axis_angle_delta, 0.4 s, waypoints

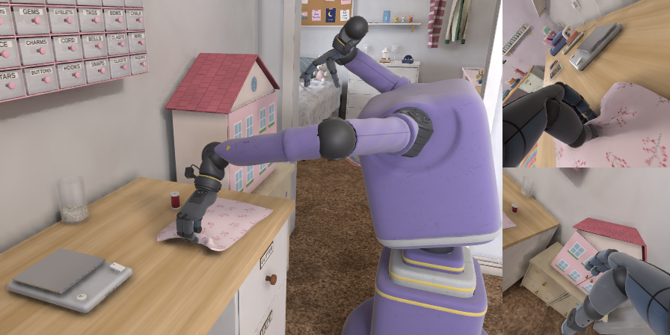R 414 8 303, 0 0 -100, 100 0 0, 83, tips 17 -11 104, 26 92 107, 7 92 107. L 572 637 17, -1 1 -100, -8 -100 -1, 2, tips 16 -24 106, 26 -41 107, 7 -41 107. Camera 109 1411 507, 35 -88 -33, -93 -37 -1

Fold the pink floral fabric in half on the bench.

right position: 0.0 0.1 0.0; rotation: 0.76 -0.65 -0.02 0.1
left position: -0.1 -0.2 1.5; rotation: 0.91 -0.26 -0.32 1.4; gripper: 0.0; thumb: 0.3 -2.3 -0.8; index: 0.0 1.4 -0.8; middle: 0.0 0.8 -0.4
